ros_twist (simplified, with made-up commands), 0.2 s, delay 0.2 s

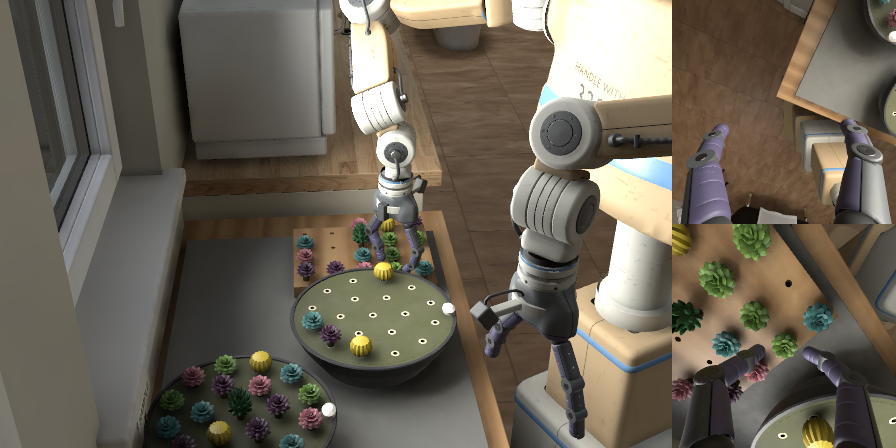R 250 -344 72, 1 0 -100, -34 94 0, 43, tips 0 -30 146, 0 30 146. L 419 233 299, 0 0 -100, 0 -100 0, 126, tips 0 75 146, 0 -74 147. Base. Camera 956 805 982, -39 -76 -53, -88 47 -2

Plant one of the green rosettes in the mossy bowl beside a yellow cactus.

right_twist: {linear: {x: 0.001, y: -0.001, z: -0.030}, angular: {x: 0.00, y: 0.00, z: 0.00}}
right_gripper: {position: 0.043}
right_thumb: {thumb_x: 0.000, thumb_y: 0.000, thumb_z: 0.000}
right_index: {index_x: 0.000, index_y: 0.000, index_z: 0.000}
left_twist: {linear: {x: 0.000, y: 0.000, z: 0.000}, angular: {x: 0.00, y: 0.00, z: 0.00}}
left_gripper: {position: 0.126}
left_thumb: {thumb_x: 0.000, thumb_y: 0.000, thumb_z: 0.000}
left_index: {index_x: 0.000, index_y: 0.000, index_z: 0.000}
cmd_vel: {linear: {x: 0.000, y: 0.000}, angular: {z: 0.00}}
